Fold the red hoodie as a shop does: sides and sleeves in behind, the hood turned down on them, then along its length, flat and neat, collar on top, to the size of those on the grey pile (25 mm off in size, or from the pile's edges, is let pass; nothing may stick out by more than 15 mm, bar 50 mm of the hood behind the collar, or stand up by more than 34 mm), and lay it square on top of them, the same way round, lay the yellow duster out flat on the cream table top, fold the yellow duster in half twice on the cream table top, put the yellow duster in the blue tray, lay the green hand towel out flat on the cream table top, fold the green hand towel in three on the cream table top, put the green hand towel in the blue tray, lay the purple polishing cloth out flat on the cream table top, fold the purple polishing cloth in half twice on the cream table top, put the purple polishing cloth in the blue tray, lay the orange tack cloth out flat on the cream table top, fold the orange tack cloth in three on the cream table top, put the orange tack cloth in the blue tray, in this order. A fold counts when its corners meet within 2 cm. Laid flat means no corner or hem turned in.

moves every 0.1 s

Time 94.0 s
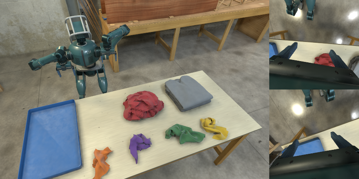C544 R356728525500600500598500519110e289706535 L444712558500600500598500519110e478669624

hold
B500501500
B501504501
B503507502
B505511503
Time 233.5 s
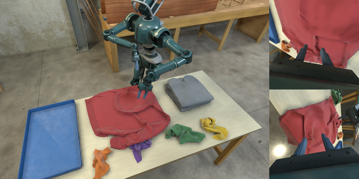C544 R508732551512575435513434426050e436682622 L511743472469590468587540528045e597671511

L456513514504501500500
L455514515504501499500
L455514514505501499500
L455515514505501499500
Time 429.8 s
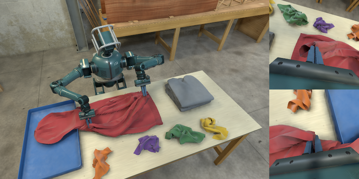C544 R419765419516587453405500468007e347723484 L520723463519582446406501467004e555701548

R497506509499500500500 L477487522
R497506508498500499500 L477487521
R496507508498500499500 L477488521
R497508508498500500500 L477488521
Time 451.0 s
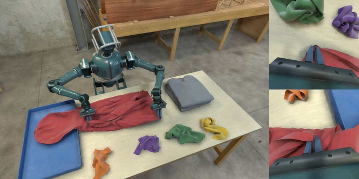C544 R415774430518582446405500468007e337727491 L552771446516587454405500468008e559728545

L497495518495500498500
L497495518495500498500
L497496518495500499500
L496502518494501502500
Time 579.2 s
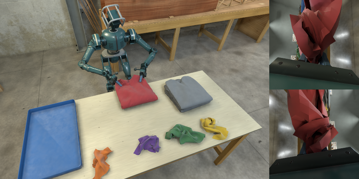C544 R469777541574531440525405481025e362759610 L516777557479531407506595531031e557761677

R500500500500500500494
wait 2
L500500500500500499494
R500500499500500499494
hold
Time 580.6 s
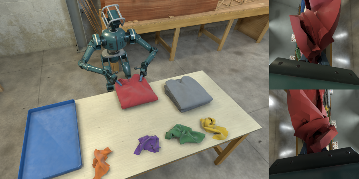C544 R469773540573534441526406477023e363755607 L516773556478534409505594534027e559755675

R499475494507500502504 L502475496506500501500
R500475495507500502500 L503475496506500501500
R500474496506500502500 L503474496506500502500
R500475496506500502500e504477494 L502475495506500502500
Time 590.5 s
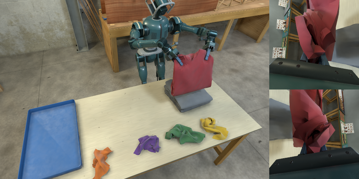C544 R589680496567563461537426444023e502673566 L639679513471563428494574567027e664673621

B517524500
B515521499
B513519500
B511516500
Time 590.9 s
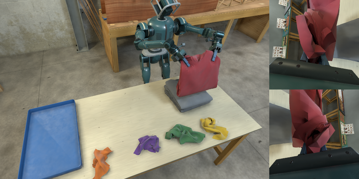C544 R600680493567563461537426444023e513673563 L650679509471563428494574567027e676673618

B509514500
B507511500
B506508500
B504505500
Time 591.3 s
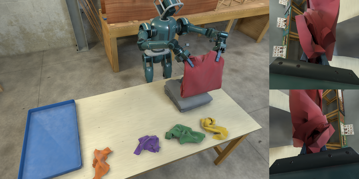C544 R606680491567563460537426444023e519673561 L656679508471563428494574567027e682673616

hold
hold
hold
hold
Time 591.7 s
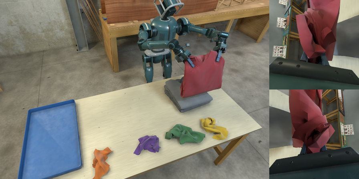C544 R607680491567563460537426444023e520673561 L656679508471563428494574567027e682673616

hold
hold
hold
R500505494 L501505494
R501511487 L502511487
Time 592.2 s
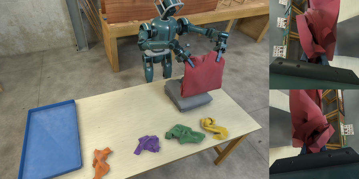C544 R607680490567563460537426444023e520673561 L656680507471563428494574567027e681674616

R502513483 L501513484
R501511484500500500500 L502511485
R501510486 L502510487
R501511485 L502510486
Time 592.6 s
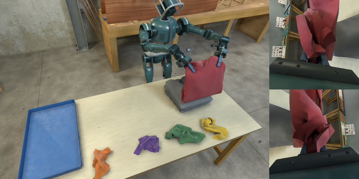C544 R608686483567563461537426444023e527675561 L657686500471563428494574567027e675675611

R501511484 L503510485
R500512486500500500500 L503511486
R500514491 L502515491
R500516496 L501518496
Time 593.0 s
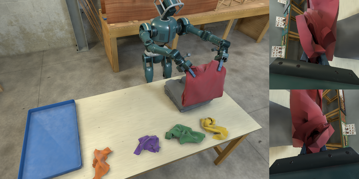C544 R608692477567563461537426444023e535676561 L658692494471563428494574567027e668675606

R499518498 L501519498
R499518499 L501517500
R497515505499500500500 L499514506499500499500
R495511513498500500500 L497510513498500499500
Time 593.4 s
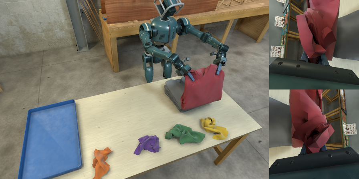C544 R608700477567563461537426444023e531681561 L658700494472563427494574567027e671681608

R494509518498500499500 L495509517
R494509518 L495509517498500500500
R494510517499500499500 L495510517
R495510516498500500500 L495510517499500499500
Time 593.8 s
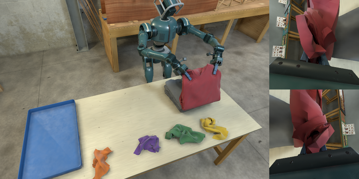C544 R606705485568561459536424446023e518686561 L656705501472561426494576564027e681686615

R495510516498500500500 L495509517498500499500
R495510516499500499500 L495510519
R495510516499500499500 L496510518499500500500
R495510516498500500500 L496510517498500499500
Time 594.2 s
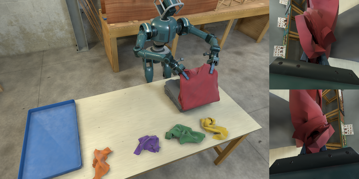C544 R604710492568559457535422448023e509690562 L654709509473559424495578562027e688690622

R495511515498500500500 L495511516
R496512515498500499500 L495513516498500499500
R496514515498500499500 L496513515498501499500
R495514515498500499500 L496514515498501500500
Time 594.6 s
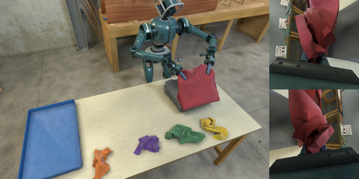C544 R602715498569557455534420451023e502693564 L651715515474557422496580560027e693693628

R494514515498500499500 L496514516498500500500
R494513515498500499500 L496514516498500499500
R495513515498500500500 L496514516498500499500
R495514515498500500500 L495514516498500499500
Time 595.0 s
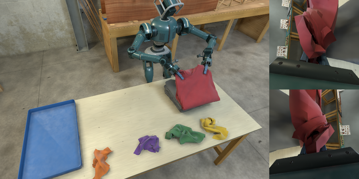C544 R599722505569555454534418453023e496696567 L649722522474555421497582557027e696697634

R496514516498500499500 L495514515498500499500
R496514516498500499500 L496515514498500499500
R496514515497500499500 L496515514497500499500
R496515514497500499500 L496515514497500499500
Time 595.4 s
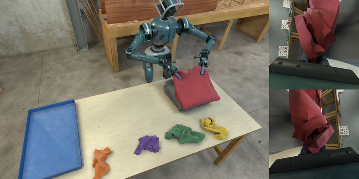C544 R597728512570553452533416456023e491700570 L647728529475552419498584555027e698702639

R496516514498500499500 L496516513497500499500
R496516513497500499500 L496516514497500499500
R497516513497500499500 L496516515497500499500
R496515514497500499500 L497515514497500499500
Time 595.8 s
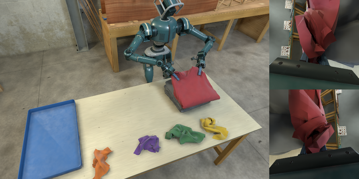C544 R596736518571550450532414459023e488706574 L645736535476549416499586551027e699708644

R496516514497500499500 L498515514497501499500
R496515513497500499500 L497514513
R497509509 L499509508499500500500
hold
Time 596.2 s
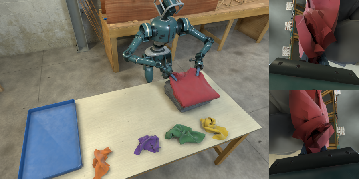C544 R594742523571547448531412463023e485711578 L644741540476547415500588548027e699712649

R500500500 L500500501
hold
hold
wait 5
R497502503499500499500 L498502504498500499500
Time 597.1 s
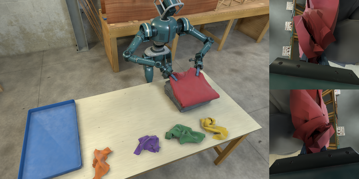C544 R594742523571547448531412463023e485711578 L644742540476547415500588548027e699712649

R495504506498500499500 L495505507
R495505507497500499500 L494506508498500499500
R495505506497500499500 L494505507497500499500
R494505506498500499500 L494506508497500499500
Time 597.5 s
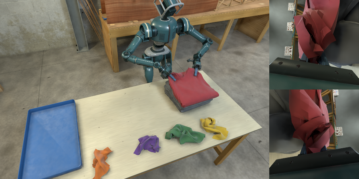C544 R592744526572544447530411466023e482713581 L642745543477544413502589545027e698716651

R495505506498500499500 L494506508
R496509507497500499500e497514511 L495509508497501499500e495515510
R497513507497500499500 L497513507496501499500e488528516
R499514506497500498500e500521515 L498515506496500499500e481536520
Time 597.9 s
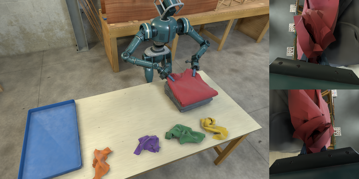C544 R591748528573542445529409469023e481718585 L640748545477541412503591542027e695724656

R500513505497501498500e503525518 L500514505497500499500e479535520
R499508504 L500508504
R499503502499500500500 L500503502
hold
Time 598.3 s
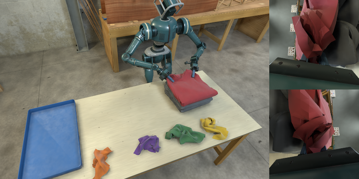C544 R590752529573539444527408471023e481725589 L640753547478539411504592539026e689733661

hold
hold
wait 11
R500501500499500500500e501505504 L500501501499500500500
R500503500 L500503501e494508505
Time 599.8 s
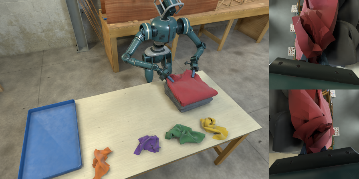C544 R590753529573539444527408472023e482725590 L640753547478538410503592539026e689734661

R500505501499500500500e502510507 L500504501499500499500
R499505500 L500505501499500499500e494508504
R499506500499500500500e503510508 L501505500
R500506500499500500500 L501505500499500499500e494506504
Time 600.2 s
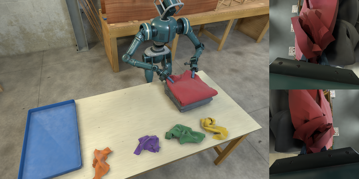C544 R590755530573538443527408473023e482729593 L640755547478537410504593537026e686737663

R500506500499500499500 L501505500
R500499500500500500500 L500500500500500500504
R500497500
hold
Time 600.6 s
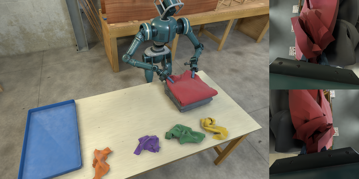C544 R590755530573538443527407474023e483730593 L640755547478536410504593537026e685738664

hold
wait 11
R499496500499500499517 L500496500500501499515
R499493500499500499531e500504504 L501492500500501499528e500500500
R499493500 L501493501500500499500
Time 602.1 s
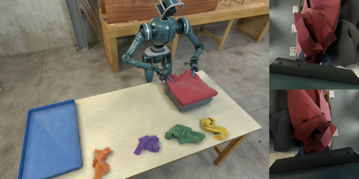C544 R590753529573537443526407474038e482731594 L640753547478537410505593536043e686738664

R500495501 L500496501
R500495500e501504503 L500497501e496503501
R499496501 L500496502
R493497506e495503509 L502496508501500500500e497504509
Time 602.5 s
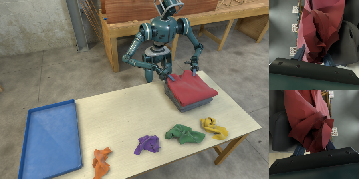C544 R590751530573537443526407474054e483732595 L640751547478537410505593536054e684739665

R486499510501500501500e489502514 L505498515e499504516
R483499512 L506499518501500501500
R483499511501500500500e487499516 L507499518501500501500
R484499510502500500500 L507499518502500500500
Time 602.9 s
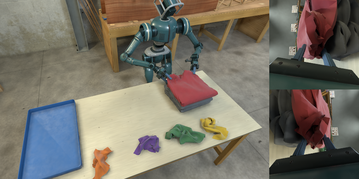C544 R583750534573538443527408473054e477732602 L643750555478538410504592538054e686739672

R484499510e488498515 L506500519502500500500
R484498510502500501500 L507499519502500501500
R483498510503501501500 L508497519502500501500
R482497509503500501500 L509496518503500501500
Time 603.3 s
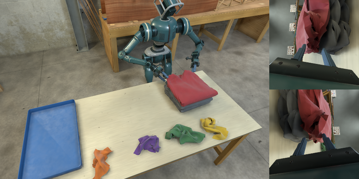C544 R575750539572541444528409470054e470728607 L646750563477541412504591541054e690734680

R482497509503500501500 L510496518503500501500
R482498509503500501500 L509497519503500501500
R483497509503500501526 L509495517503500501526
R487489505504500501500 L509489512505500502500
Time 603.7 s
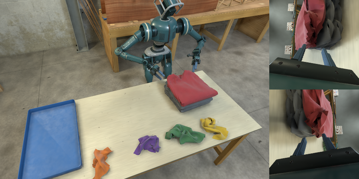C544 R567748543572544446529411466057e463719609 L650748572477545414502589545055e696726687

R490481501506500502500 L508482507507500502500
R491478499508500503500 L507479505507500502500
R491478500508500503500 L507479506507500502500
R491478501507500502500 L507478506508500502500
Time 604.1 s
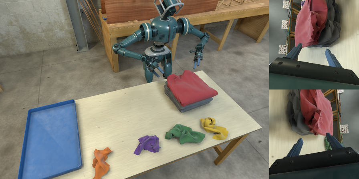C544 R563739543570553452533416456080e458707605 L653739575475553419499584555080e702716686

R491478501507500502500 L506478505508500503500
R491478500508500503500 L506478505507500503500
R491479499507500502500 L507479505507500502500
R494486499504500501500 L504487503
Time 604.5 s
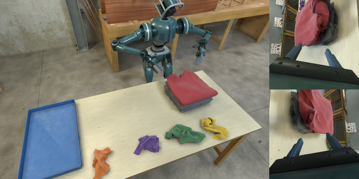C544 R559730543568560457535422448080e456697604 L656730577473560424496578563080e706707684

hold
hold
hold
B504500500
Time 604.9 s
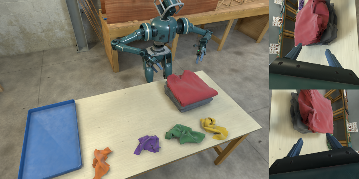C544 R558728543567561458536424446080e456697604 L656728577473561426495576565080e706707684

B515499500
B530498500
B544498500
B552498501
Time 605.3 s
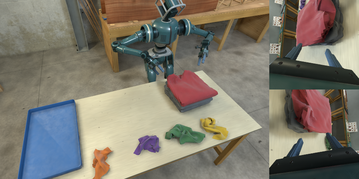C544 R562728532568561458536423446080e460697592 L659728566473561426496576564080e709707672

B554498501
B549497500
B541498500
B527499500
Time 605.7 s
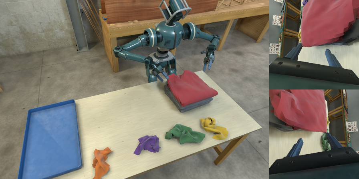C544 R568729510568561459536424446080e466697571 L666728544473561426495576565080e715707651

B511499500
hold
hold
hold
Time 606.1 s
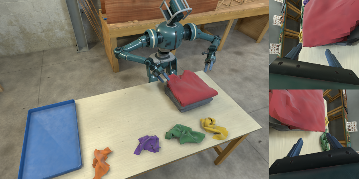C544 R569728508568561458536424446080e467697568 L666728542473561426495576564080e716707649

hold
hold
hold
R503502491503502505485 L505502492506497498485
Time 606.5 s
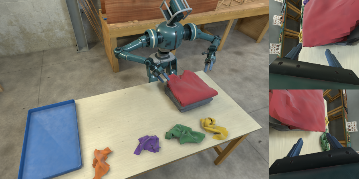C544 R569728508568561458536424446080e467697568 L667728542473561426495576564080e716707649

R507505482507505510500 L510504483512495496500
R508506479509506512500 L510505480513495495500
R508505480508506512500 L510505481513495495500
R508504481508506512500 L510504482513494495500
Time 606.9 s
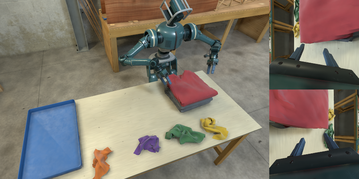C544 R572730499553576461543437435065e480710555 L671730534483576437495563577065e713713632

R507504481508506513500 L510504481514494495500
R506504481508506513500 L510504480514494495500
R506504482508505512500 L510504481513494495500
R507503482508505512500 L511503482513494495500
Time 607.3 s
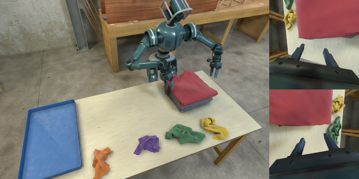C544 R575732491534589468547455425065e496712542 L676732526494588454491546588065e709713614

R507502481507506512500 L511502482513494495500
R507502481507506512500 L511503481513494495500
R506504483508506511500 L510504482513495496500
R505510485509506507500 L507509485512494500500
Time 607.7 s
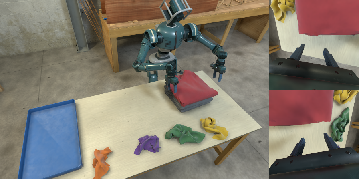C544 R579733483515596477547473416065e511708533 L681734518503596473485527595065e703708599

R505516487510507504500 L505516488510493503500
R505519488511507502500 L504518489509493505500
R504519488511507501500 L504518489510493505500
R504518488511507501500 L503518488510493505500
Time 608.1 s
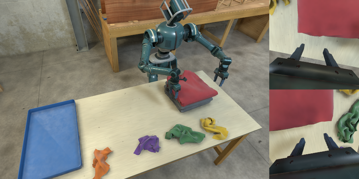C544 R581741477508599493538490408065e522707530 L683741512498599489474510596065e696707590

R504516490510506502500 L502517488509494505500
R502510494506504501500 L502511493505496503500
hold
hold
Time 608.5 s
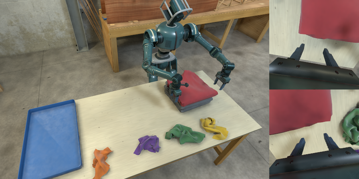C544 R582746474507600503533501405065e530705529 L684746509493600498467500595065e691705584

hold
hold
hold
L500500501
